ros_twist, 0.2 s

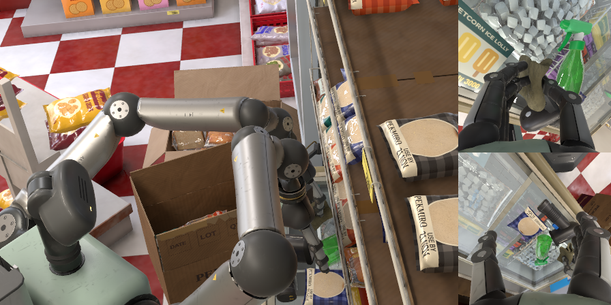R 412 -261 994, 0 0 -100, 0 100 0, 126, tips 0 -75 145, 23 74 147, 0 74 147, -23 74 147. L 618 -136 882, 5 -38 -93, -10 -92 37, 8, tips 0 14 147, 23 -20 151, 0 -12 144, -23 -30 155. Camera -379 -1018 2109, 52 60 -61, 69 -71 -11

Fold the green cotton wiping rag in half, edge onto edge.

right_twist: {linear: {x: 0.000, y: 0.000, z: 0.000}, angular: {x: 0.00, y: 0.00, z: 0.00}}
right_gripper: {position: 0.126}
right_thumb: {thumb_x: 0.000, thumb_y: 0.000, thumb_z: 0.000}
right_index: {index_x: 0.000, index_y: 0.000, index_z: 0.000}
right_middle: {middle_x: 0.000, middle_y: 0.000, middle_z: 0.000}
right_ring: {ring_x: 0.000, ring_y: 0.000, ring_z: 0.000}
left_twist: {linear: {x: -0.001, y: -0.011, z: -0.011}, angular: {x: -0.59, y: 0.13, z: -0.03}}
left_gripper: {position: 0.000}
left_thumb: {thumb_x: 0.000, thumb_y: 0.000, thumb_z: 0.000}
left_index: {index_x: 0.000, index_y: 0.005, index_z: -0.002}
left_middle: {middle_x: 0.000, middle_y: 0.000, middle_z: 0.000}
left_ring: {ring_x: 0.000, ring_y: 0.000, ring_z: 0.000}
